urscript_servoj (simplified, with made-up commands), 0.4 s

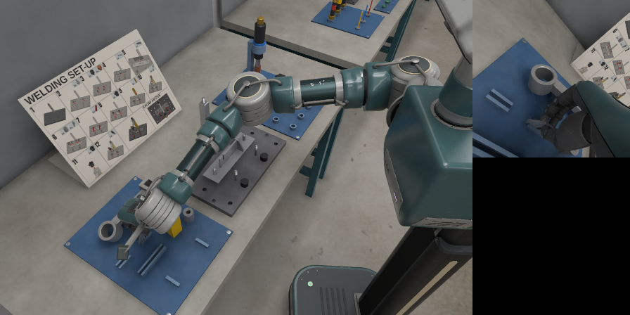R joints 81 4 -102 62 50 -83 93, 659 21 40, -7 -13 -99, 87 -49 0, 0, tips 15 38 124, 24 53 126, 7 53 125, -9 40 58, -21 39 53. Torso joints 688. Base. Camera 399 471 860, 3 -65 -76, -100 -6 1
servoj([1.4077, 0.0740, -1.7770, 1.0858, 0.8666, -1.4550, 1.6247])
rq_move(254)
set_thumb([0.015, 0.038, 0.124])
set_index([0.024, 0.053, 0.126])
set_middle([0.007, 0.053, 0.125])
set_ring([-0.009, 0.040, 0.058])
set_little([-0.021, 0.039, 0.053])
set_torso([0.688])
set_base([0.000, 0.000, 0.0000])

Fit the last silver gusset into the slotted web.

servoj([1.4637, 0.1150, -1.7471, 1.1719, 0.8920, -1.4943, 1.5979])
rq_move(255)
set_thumb([0.016, 0.051, 0.119])
set_index([0.022, 0.046, 0.123])
set_middle([0.006, 0.047, 0.122])
set_ring([-0.010, 0.042, 0.057])
set_little([-0.021, 0.040, 0.052])
set_base([0.000, 0.000, 0.0001])
